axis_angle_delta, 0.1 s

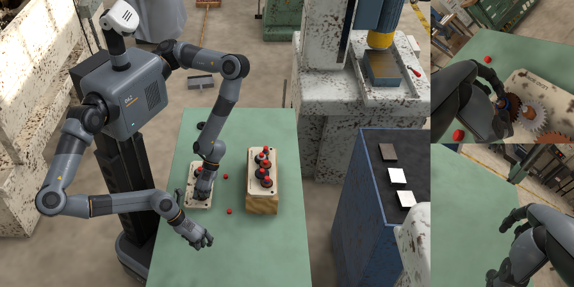R 510 -221 117, 0 0 -100, 99 12 0, 43, tips 17 6 120, 27 87 121, 6 44 75, -13 40 67. L 357 8 34, -3 -3 -100, -20 98 -2, 9, tips 18 -28 108, 25 -61 110, 6 -45 63, -14 -43 56. Base. Camera 1051 -772 1358, -44 56 -70, 82 57 -5

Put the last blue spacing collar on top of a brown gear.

right position: 0.0 0.0 0.0; rotation: -0.05 0.98 0.17 0.1; gripper: 4.3; thumb: 0.0 0.0 0.0; index: 0.0 0.0 0.0; middle: 0.0 0.0 0.0; ring: 0.0 0.0 0.0
left position: 0.1 0.1 0.2; gripper: 1.1; thumb: 0.0 0.2 0.0; index: 0.0 -0.2 0.0; middle: 0.0 0.0 0.0; ring: 0.0 0.0 0.0
base: 0.0 0.0 0.0
